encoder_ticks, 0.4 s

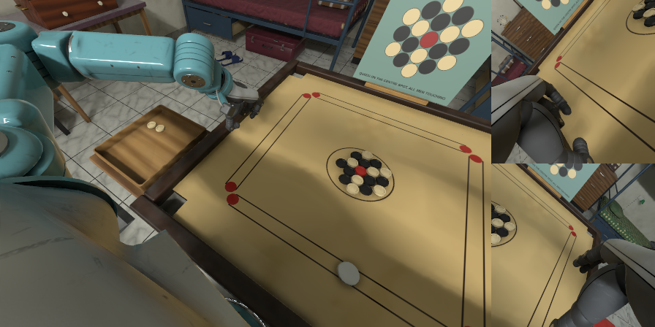R joints 86 50 -47 132 -123 105 -117, 526 -211 871, 0 0 -100, 100 0 0, 96, tips 15 -12 123, 21 106 124, 4 106 125. L joints 94 82 -80 130 56 -62 52, 520 324 769, -1 0 -100, -100 7 1, 25, tips 16 -19 106, 17 -75 107, 6 -44 74. Torso joints 105. Camera 222 49 1143, 44 40 -81, 67 -74 0
3023,2618,1518,3551,651,3245,716,96,15,-12,123,21,106,124,4,106,125,3114,2976,1134,3525,2685,1346,2641,25,16,-19,106,17,-75,107,6,-44,74,105

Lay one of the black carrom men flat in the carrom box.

3020,2619,1517,3550,650,3241,716,96,15,-12,123,21,106,124,4,106,125,3169,2730,1088,3473,2599,1181,2859,25,16,-19,106,17,-75,107,6,-44,74,106
